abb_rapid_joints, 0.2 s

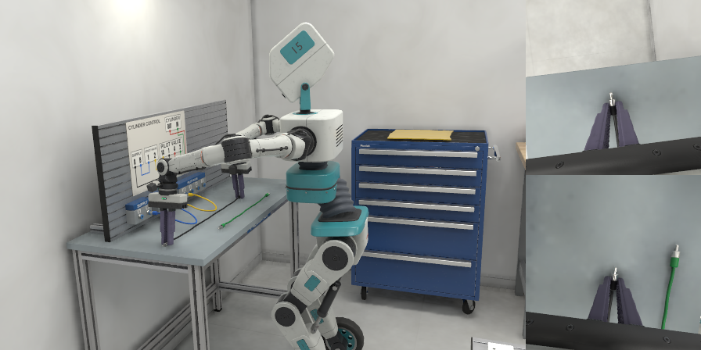R joints 88 27 -96 105 -94 93 -7, 410 -121 14, -1 -17 -98, -100 7 0, 13. L joints 109 69 -123 91 -93 78 -72, 456 496 14, 1 17 -99, 100 -5 0, 13. Torso joints 290. Base. Camera -382 1988 621, 30 -93 -22, -95 -30 -4
T_ROB_R: MoveAbsJ [88.4,26.9,-96.5,105.3,-94.5,93.4,-7.4], vmax, fine, tool0;
T_ROB_R: g_MoveTo 12.8;
T_ROB_L: MoveAbsJ [109.0,69.3,-123.1,90.6,-93.1,77.7,-71.8], vmax, fine, tool0;
T_ROB_L: g_MoveTo 12.8;
Set_torso [290.0];
Set_base [0.0,0.0,0.0];

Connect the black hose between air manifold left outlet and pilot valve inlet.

T_ROB_R: MoveAbsJ [89.6,26.4,-95.6,105.7,-93.6,94.5,-10.1], vmax, fine, tool0;
T_ROB_R: g_MoveTo 0.0;
T_ROB_L: MoveAbsJ [110.6,70.1,-122.4,92.4,-93.6,79.4,-74.8], vmax, fine, tool0;
T_ROB_L: g_MoveTo 0.0;
Set_base [0.1,0.0,0.0];
